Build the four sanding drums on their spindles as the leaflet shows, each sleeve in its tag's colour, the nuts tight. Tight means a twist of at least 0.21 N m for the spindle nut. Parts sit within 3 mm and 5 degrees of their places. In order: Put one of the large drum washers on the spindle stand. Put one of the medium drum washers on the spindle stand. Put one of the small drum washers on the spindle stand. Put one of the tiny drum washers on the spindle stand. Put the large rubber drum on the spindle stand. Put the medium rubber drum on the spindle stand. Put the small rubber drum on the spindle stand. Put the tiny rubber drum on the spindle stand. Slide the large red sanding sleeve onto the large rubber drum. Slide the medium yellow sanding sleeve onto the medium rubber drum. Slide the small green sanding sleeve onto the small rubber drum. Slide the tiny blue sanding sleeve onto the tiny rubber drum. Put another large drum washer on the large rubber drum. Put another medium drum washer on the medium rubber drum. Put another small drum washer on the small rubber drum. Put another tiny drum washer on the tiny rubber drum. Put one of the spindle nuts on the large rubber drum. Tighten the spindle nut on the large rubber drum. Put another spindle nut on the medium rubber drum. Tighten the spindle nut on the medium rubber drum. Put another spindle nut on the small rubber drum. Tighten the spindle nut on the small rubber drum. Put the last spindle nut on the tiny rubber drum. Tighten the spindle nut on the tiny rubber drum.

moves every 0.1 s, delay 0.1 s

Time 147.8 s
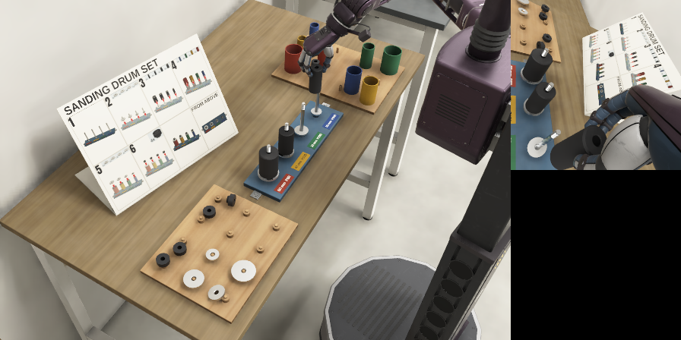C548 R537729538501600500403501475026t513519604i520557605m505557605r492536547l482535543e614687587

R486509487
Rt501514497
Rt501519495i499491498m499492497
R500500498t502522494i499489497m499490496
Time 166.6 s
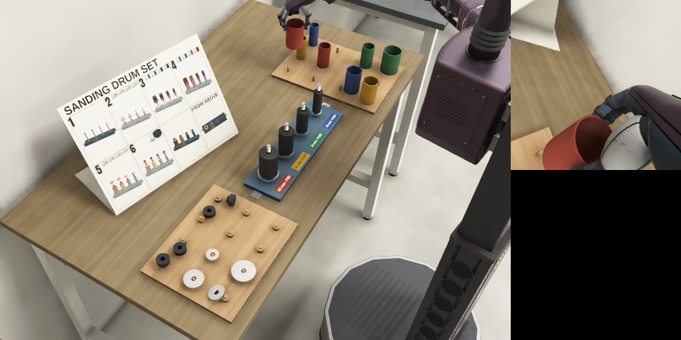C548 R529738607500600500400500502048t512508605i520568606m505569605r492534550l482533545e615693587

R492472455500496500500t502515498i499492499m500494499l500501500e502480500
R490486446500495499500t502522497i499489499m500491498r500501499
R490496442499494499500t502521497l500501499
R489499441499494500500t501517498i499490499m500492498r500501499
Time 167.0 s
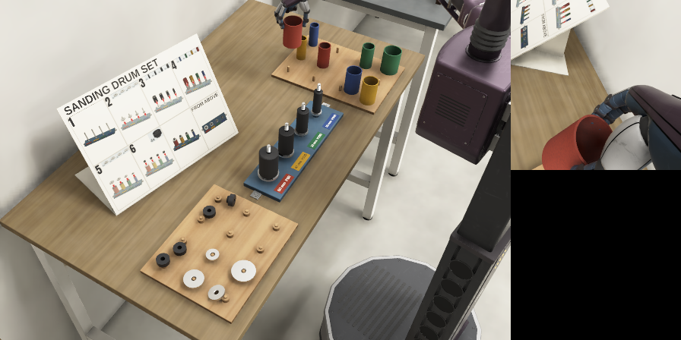C548 R526729589500600501400500497047t513509604i520568605m505569605r492535549l482534544e615685587

R490499442500495500500t501513499i499492499m500494499r499501499
R490499441500495500500t501509499i499494499m500496499
R490499441500495500500t501507500i499495500m500497500e479495492
R489500442500495500500t501506500i499496500m500498500r500500501l500500501e477493490
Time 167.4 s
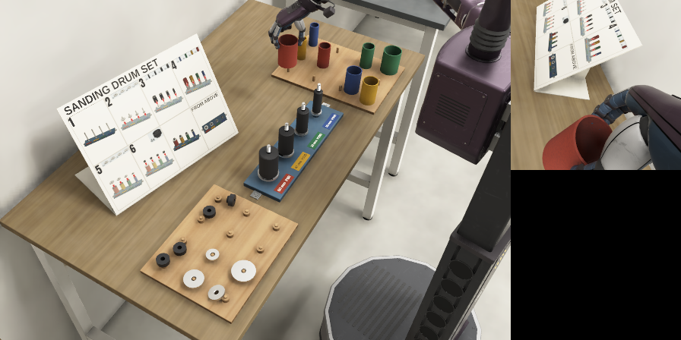C548 R521728566500600500401500489048t513508604i520568605m505569605r491536548l482535543e610683586

R489500442500495500500e474495488
R490500442499495500500t500511499i500494499m500496499e473494486
R490499442499495500500t501518498i499491499m500493499e473496485
R490499442500495500500t501522497i499489499m499491498r500500499e469498481
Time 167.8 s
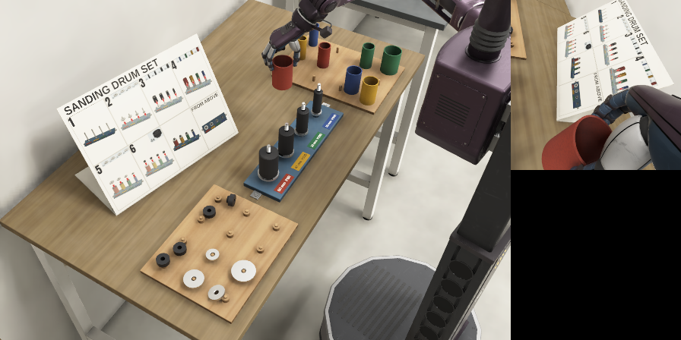C548 R517729543500600500402500483049t513508605i520568605m505569605r491536549l482535544e600681581

R489499441500495500500t501521497l500500499e468498478
R490501442500495500500t501517498i499491499m500493499e468497475
R490500442500495501500t501512499i499493499m500495499r500501499e469497473
R490500442500495501500t501509499i500494499m500496499e469498470
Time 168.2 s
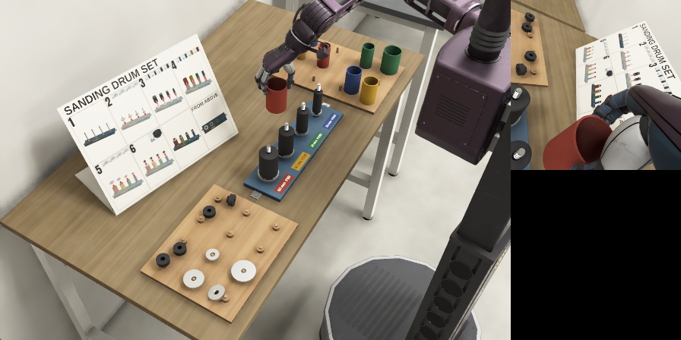C548 R512729520500600500403501476047t513509604i520568605m505569605r491536548l481535543e587679572

R490500444500494500500t500507500i500495500m500497500
R491502448500494500500t500506500i500496500m500498500r500499501l501500501
R493507459t500506500r500499502
R496510472t501511499i499494499m500496499l501499502
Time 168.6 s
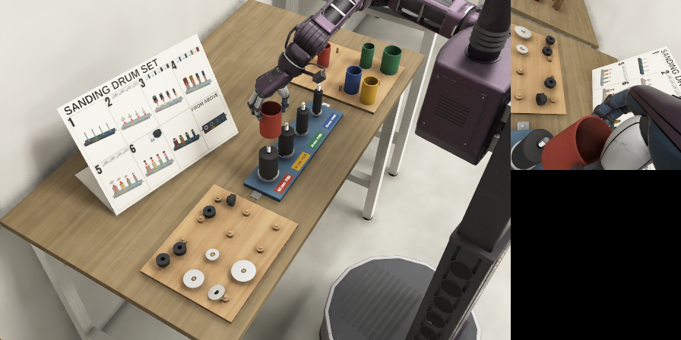C548 R508729498500600501405501468049t513507605i520568605m505569605r491536548l482535544e574679559

R498507487t501517498i499491499m500493498l500500501e494511493
Rt501522497i499489499m500491498r500500499l500500499
Rt501520498i499490499
Rt501516498i499491499m500493499r500501498
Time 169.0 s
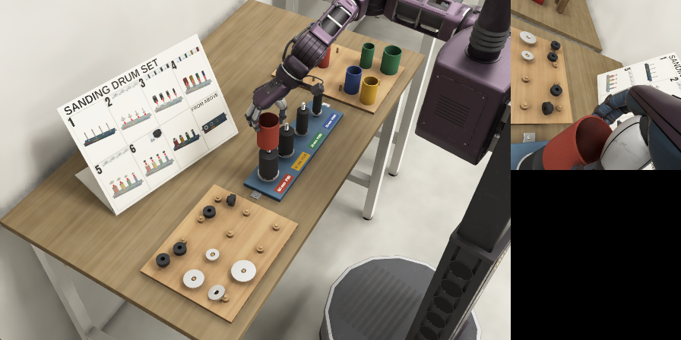C548 R507732494500600500405500468047t513509604i520568605m505569605r492535549l482534544e571683554

R501500499t501512499i499493499m500495499l500501499
Rt501509500i499495500m500497500
Rt501507500m500498500
R501500500t500506500i500496500r500499501l501499501
Rt500511499i500494499m500496499r500499502l501499502
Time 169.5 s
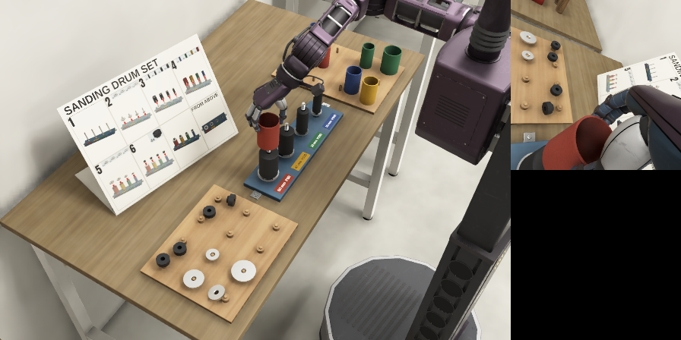C548 R507732494500600500405500468048t513508605i520569606m505569605r492536547l482535543e571683555

Rt501517498i499491499m500493499r500499501
Rt501522496i499489498m500490498l500501500
Rt502521497r500501499
Rt501517498i499490499m500492499r500501498l500500499
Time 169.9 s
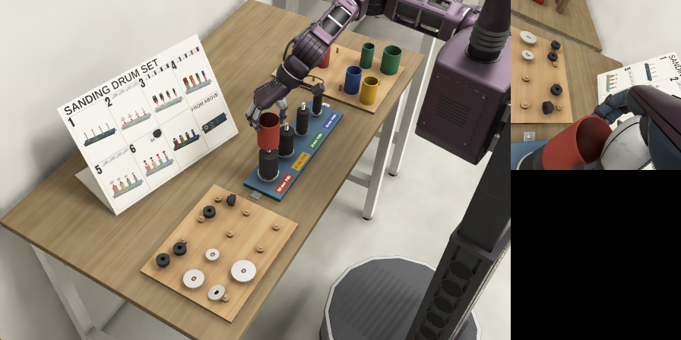C548 R508732494500600500405500468047t513509605i520568605m505569605r492535549l482535544e571683555

R501505499t501511499i499493499m500495499l500500499
R501514498t501508500i499495500m500497500e500520502
R501520498t501506500i499496500m500498500r500499500e499526501
R501518499t500505500r500499502l500499501e501524501
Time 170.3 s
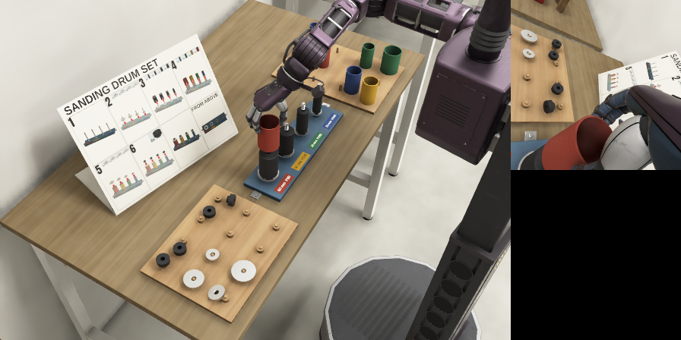C548 R508734494500600500405500468048t513508605i520568605m505569605r492536547l482535543e571686555

R501514499t500508500l501499502e500519499
R501508499t501513499i499493500m500495499e501515500
R501508499t501520497i499490499m500491498e500512499
R500507499t501522497i499488499m500490498r500501499l500501499
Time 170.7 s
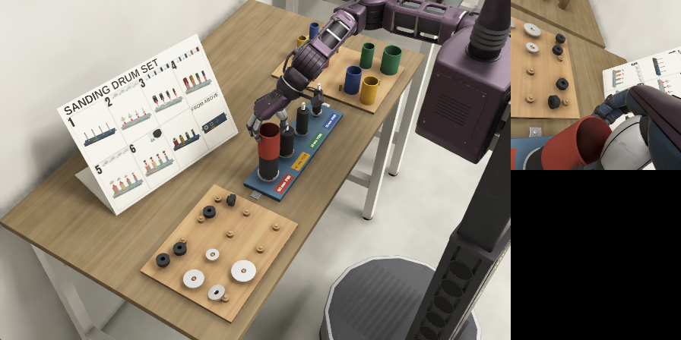C548 R508740493500600500405500468049t513508605i520569605m505569606r492535549l482534545e571694555

R500506499
Rt501518498i499490499m500492499r500501498
Rt501514499i499492499m500494499l500500499
Rt501511499i499493499m500495499
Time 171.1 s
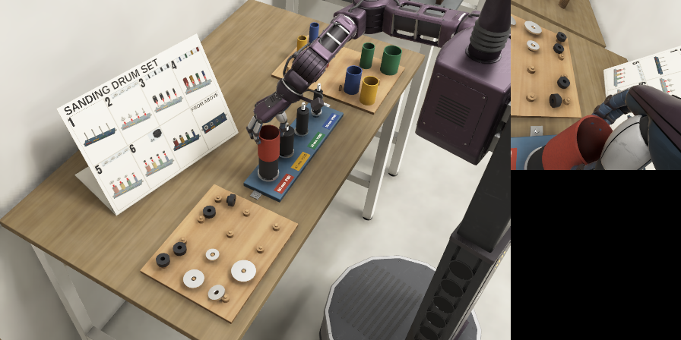C548 R508742493500600500405500468048t513509605i520568606m505569605r492536548l482535544e571696555

Rt501510499i500494499m500496499
R501502499t501513499i499493499m500494499
R501510499t501516498i499492499
R500519500
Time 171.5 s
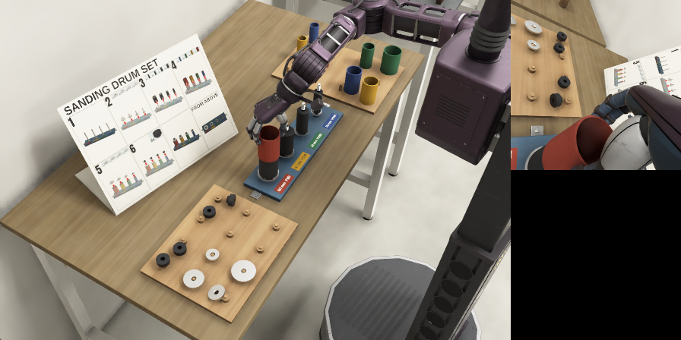C548 R508743493500600500405500468048t513508605i520568605m505569605r492536547l482535543e571696555

R500528500e503528497
R501532500t500513499i500493500m501495499e505532497
R500529499t500511500i500494500m501496500e504527496
R500522500t500509500i499495500e504521497
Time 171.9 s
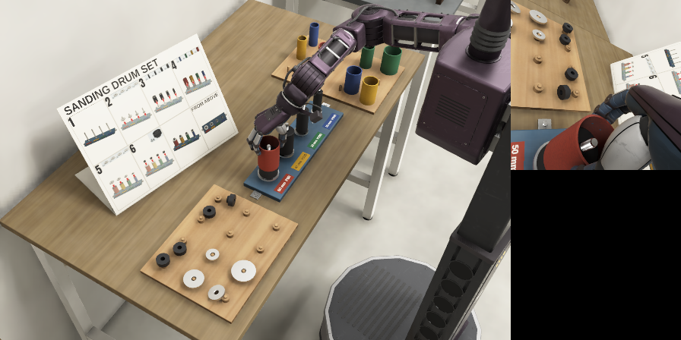C548 R508753493500600500405500468048t513508604i520568605m505569605r492536547l482535543e572705554

R500517499m500496500e504519497
R500511499t501512499i499494499m500495499e504515498
R500506499t501517498i499491499m500492498e502509498
Rt502519498
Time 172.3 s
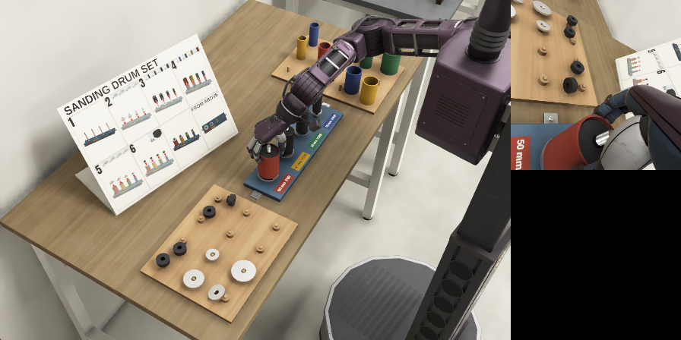C548 R508759493500600500405500468048t512508605i520568605m505569605r492536547l482535543e573712553

Rt501514499i499493500m500494499
Rt501513499m500495499
hold
Rt501506500i500497500m500497500
Rt500501500i500500499m500499500
Rt500498500i500502500m500502500
Rt500496500i500504500m500504500
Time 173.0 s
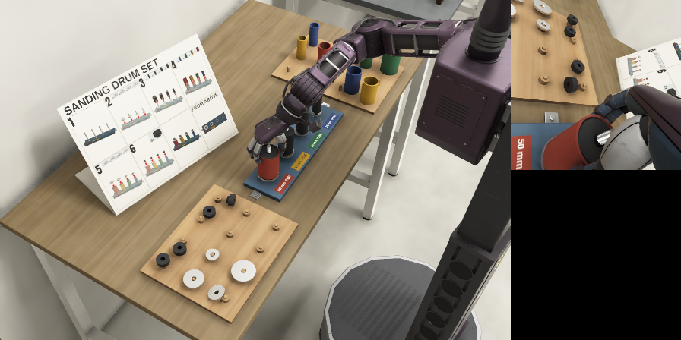C548 R508759493500600500405500468049t513507605i521569605m505570605r492536547l482535543e574713553

Rt500493500i500509500m500508500r500500501l500500501
Rr500500503l500499503
Rt500497500r500499504
Ri499501500r500497504l501498504
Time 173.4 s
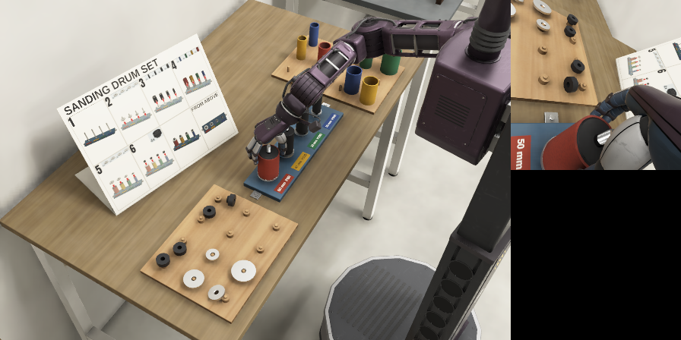C548 R508760493500600500405500468063t513501605i521577605m505576606r492536548l482535544e574713553

R500492499r500498504l500500503
R500479499r500499504
R504466503l500500501
R510458509l501499502
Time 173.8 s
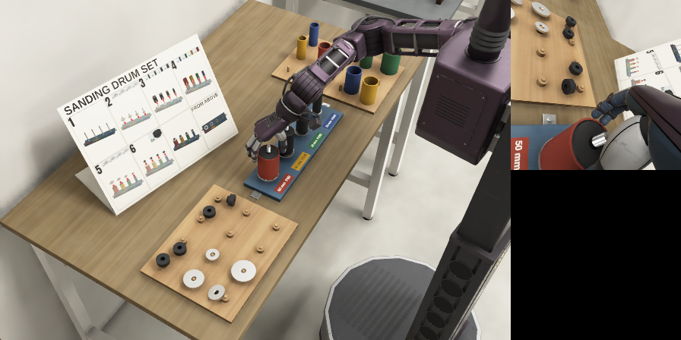C548 R508756493500600500405500468065t513501605i520578605m505578605r492534554l482534548e573711553

R520463519500498500500
R531478530500495500500l500500501
R538492538500493499500e536492542
R541498542499494499500
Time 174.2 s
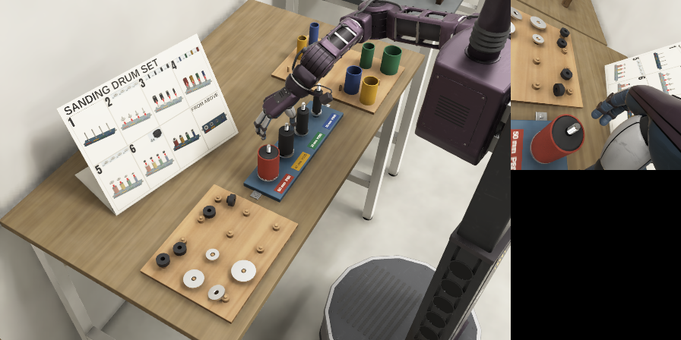C548 R513743499499600500406500467065t513501605i520578605m505578605r492534555l482533550e578704562

R542500542500494499500
R542500541500494499500
R542500541500494499500
R542501541500494499500
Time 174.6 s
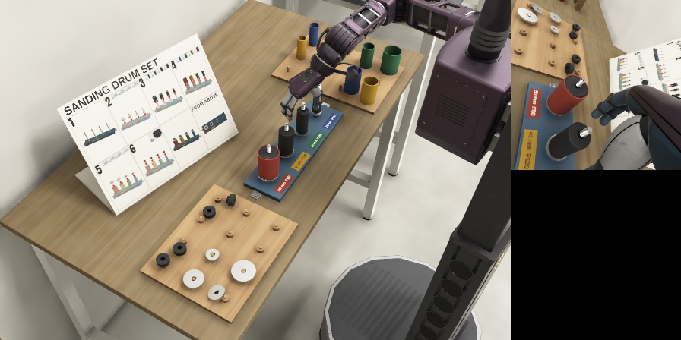C548 R532742518500600500409500458065t513501605i520578605m505578605r492534555l482533550e597703578

R542501541500495499500
R541500541500495499500
R541500541500494499500e562489513
R541501541500494500500
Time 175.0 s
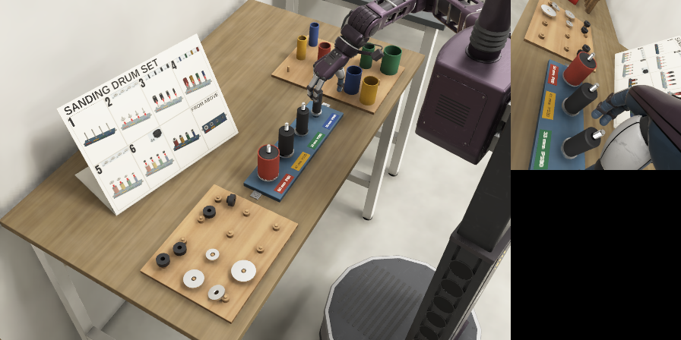C548 R547742533500600500412500452065t513501605i520578605m505578605r492534555l482533550e621701588

R542501541500494500500
R542500541500495499500
R541501541500494499500
R540503541500492499500
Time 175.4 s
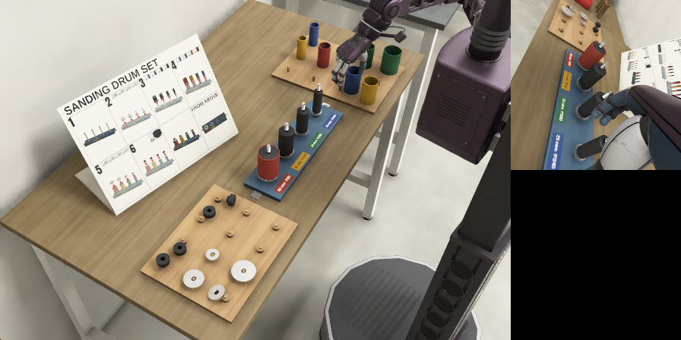C548 R566742552499600500417499444065t513501605i520578605m505578605r492534555l482533550e646698589

R537511538500493499500
R532525532
R522532522
R511531511
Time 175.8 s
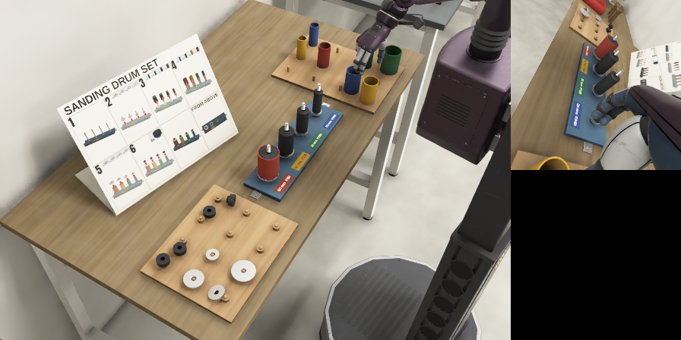C548 R581747567500600500422500438065t513501605i520578605m505578605r492534555l482533550e663697585

R503521503501500500500
R500510500
hold
R500500499
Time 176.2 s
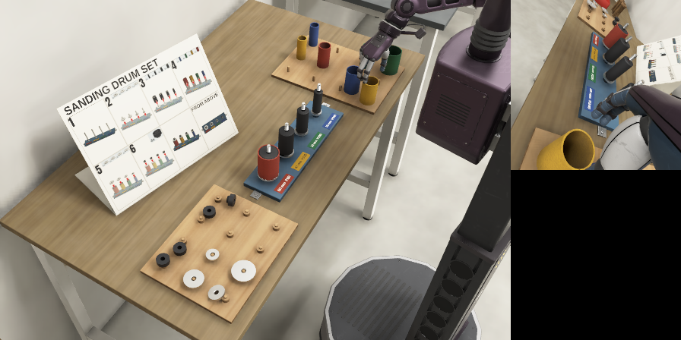C548 R584756570500600500422500437065t513501605i520578605m505578605r492534555l482533550e665699584

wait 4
R498499499
hold
hold
hold
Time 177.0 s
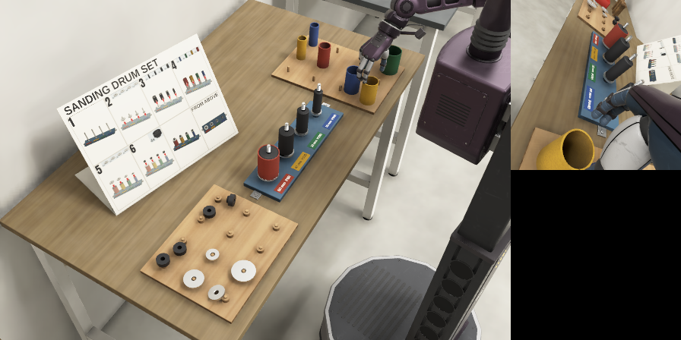C548 R584756570500600500422500437065t513501605i520578605m505578605r492534555l482533550e664699584

R499509499t500504500i500496500m500496500
R499518499i500498500m500498500
R499522499i500497500m500496500
R500519499t500506500i500497500m500497499
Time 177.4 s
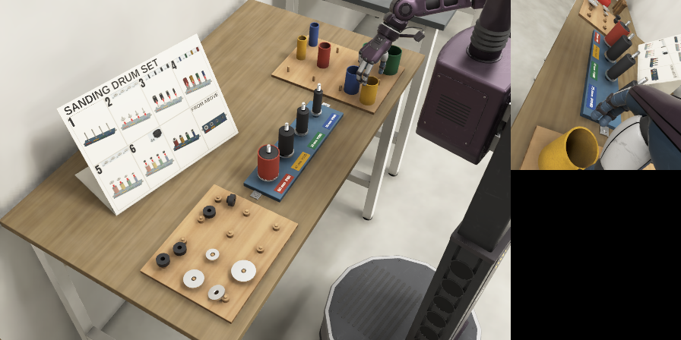C548 R583759570500600500422500437060t513503605i520575605m505576605r492534555l482533550e664700584

R500512498t499500500i500499500m500499500
Rt500508500i500496500m500496500
Rt500499500i500501500m500501500
Ri500501500
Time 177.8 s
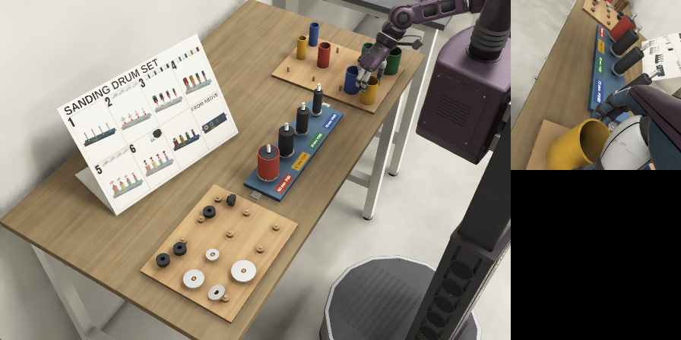C548 R583765570500600500422500437054t512507605i520573605m505573605r492534555l482533550e663702584

Rt500496500m500502500
Rt500504500i500495500m500495500
Rt500504500i500495500m500495500
Ri500495500m500495500
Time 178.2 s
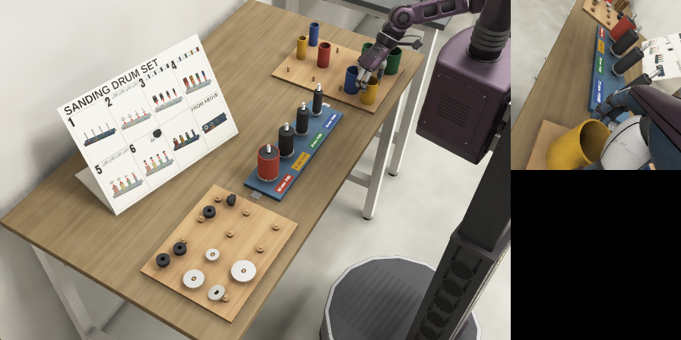C548 R583764570500600500422500437054t513506605i520573605m505573605r492534555l482533550e663702584

Rt500504500i500495500m500495500
Ri500495500m500495500
Rt500504500
Ri500499500m500499500
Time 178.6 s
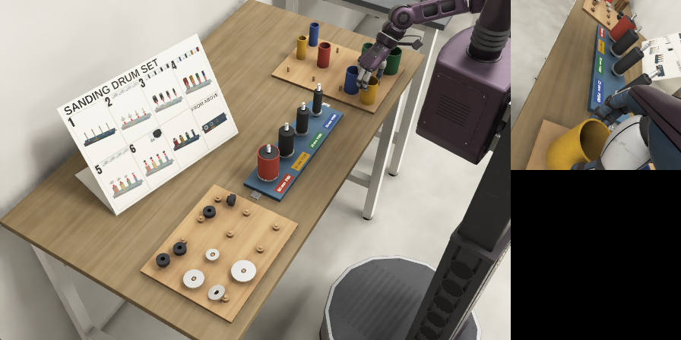C548 R583764570500600500422500437044t513511605i520567605m505567605r492534555l482533550e663702584

Rt501511498i500496499m500496499r500500498l500500499
Rt501519497i500492499m500493498l501500498
Rt501519497i499491499m500491498r500500497
R499495499t501520496i499488498m500489497l501500498
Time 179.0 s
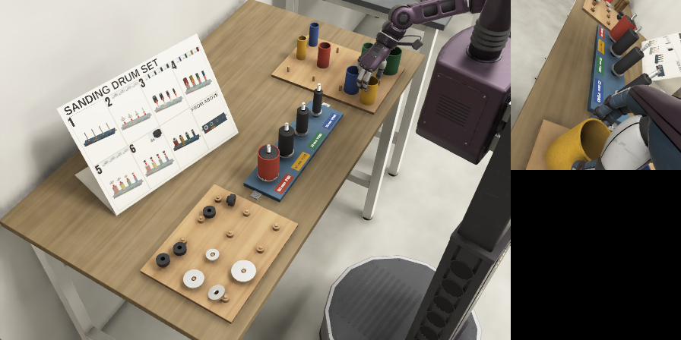C548 R583764570500600500422500437040t513513604i520565605m505566605r492534554l482533548e663702584

R499487499r500500498l500500498e500492501
R500474499t501518496i499489498r500500498
R500459499t501514498i499492499m500493499r500500498l500500498
R499447498t501510498i499494499m500495499r500500498
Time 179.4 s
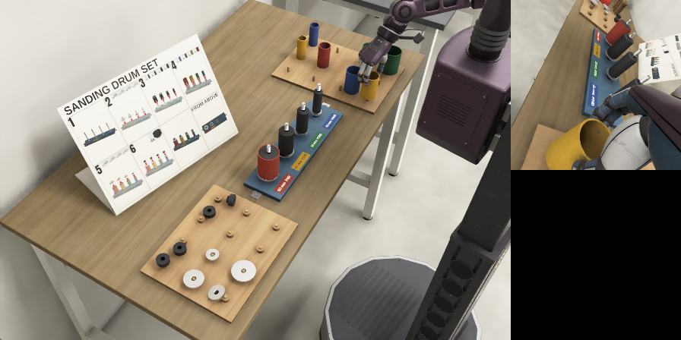C548 R583757570500600500422500438038t513514604i520564605m505564605r492534551l482533546e664699584

R497441497r500500498l500501498
R490446491m500494499r500500498
R479453481500502499500t501514498i500493499r499501498l500501498
R468467471500504499500t501518497i499491499m500492498
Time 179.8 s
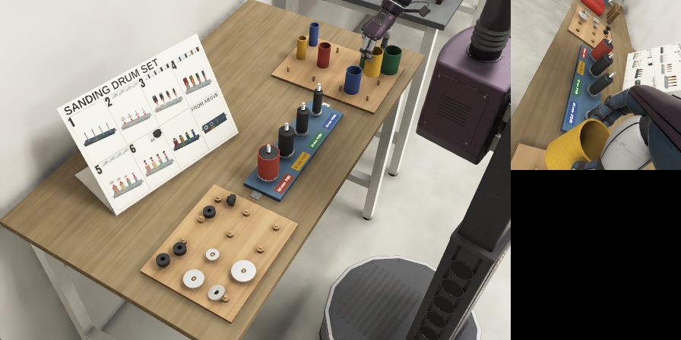C548 R581735568500600500422500438039t513512604i520564605m505564605r492534549l482534544e664694584

R460482464500505500500t501519497m500491498l500501499e459496512
R456493460499505501500t501518497r500501499e451498510
R455498459499505500500t501516497i499492499m499492498e447498508
R455500458500505500500t501513498i500493499m499493498r500501499
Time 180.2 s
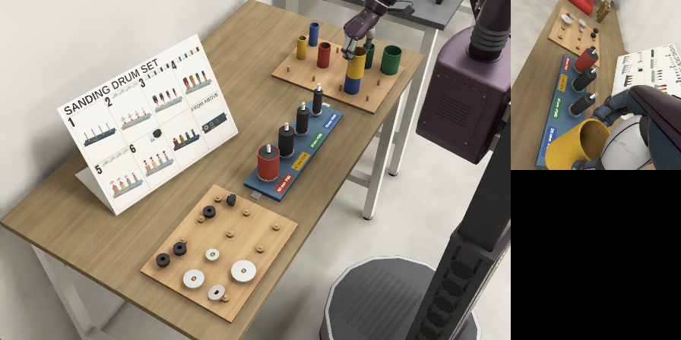C548 R565728554500600500418500443039t513513604i520564605m506564605r491535547l482535543e648692589

R455501458500506501500t501511499i500494499m500495499r500501500
R455500458500506501500t500509499i500495499
R455500458500505501500m500496499
R455500459500505501500
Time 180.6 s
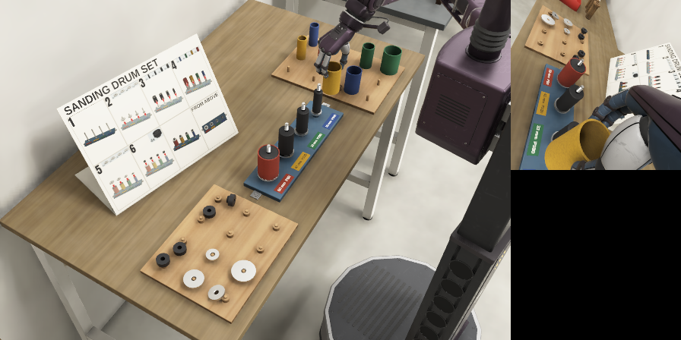C548 R547728538501600500414501450040t513512605i520564605m505564605r492536547l482535543e623691589

R455501459500505501500t501512499m500495499
R456501459500506501500t501514498i499493499m500494498e445496475
R457502460500506501500t501515498m500493498
R463505465500505501500
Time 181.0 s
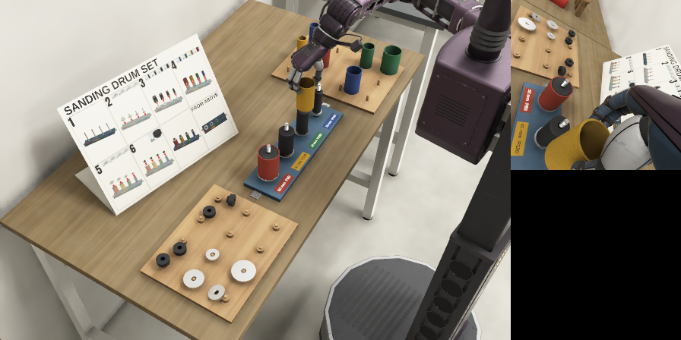C548 R529728522501600500410501456039t513513605i520564605m505564605r492536547l482535543e599691581

R473510475500503500500t501514498m500494499
R485510486
R494506494
Rt501509499i499495500m500496499
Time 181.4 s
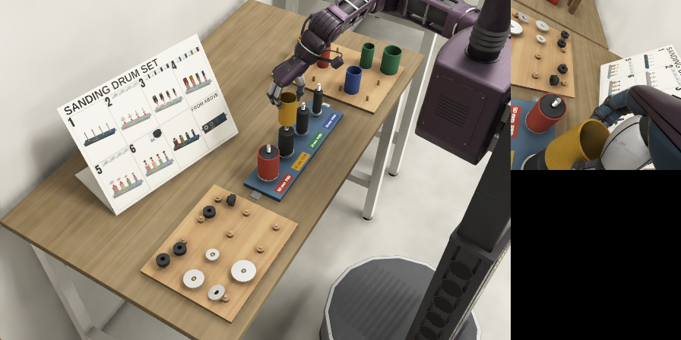C548 R519732513501600500409501459039t513513605i520564605m505564605r492536547l482535543e586692572

R501500499500500501500
hold
R500500499i500495499
R500502499t500508499
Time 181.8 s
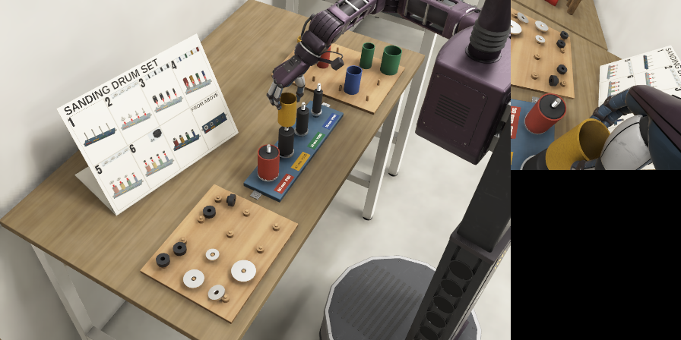C548 R520732513500600500409500459040t513512605i520565606m505565605r492536547l482535543e586692572

R500510500r500500501l500500501
R501518500499500501500t500509499
R501520500t500511499m500495499
R501517500t500512498i499494499r500500499l500500499
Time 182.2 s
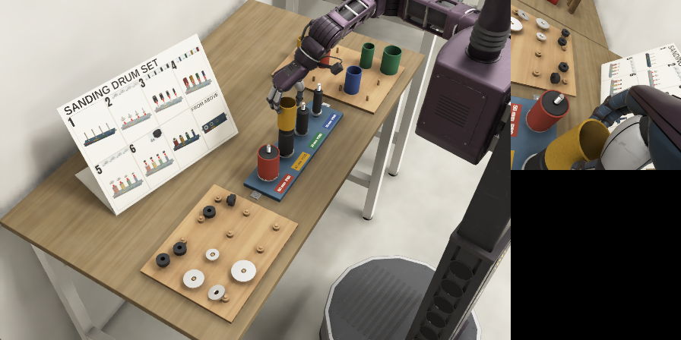C548 R519735513500600499409499459040t513512605i520564605m505565605r492536548l482535544e587695572

R501512499
R500508499
R500507498
R500506499m500494499
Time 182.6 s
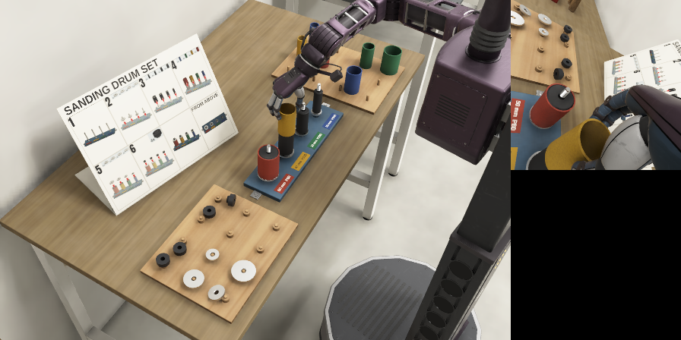C548 R520741513499600499409499459039t513513604i520564605m505565605r492536547l481535543e587699573

R500506499t501515498i499493499m500493498
Rt502518497i499491499m500491498
Rt501515498i499493499m500493498
hold
